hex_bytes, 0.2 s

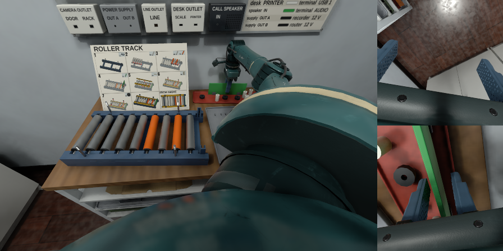R 213 412 697, -1 100 3, 1 -3 100, 30. L -528 197 -78, 0 100 0, -65 0 -76, 110. Base. Head -50 45. Camera 454, 0 71 70, 100 0 0

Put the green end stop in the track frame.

8067F982A8487FB7FFB99800800800800800800000800800800800800
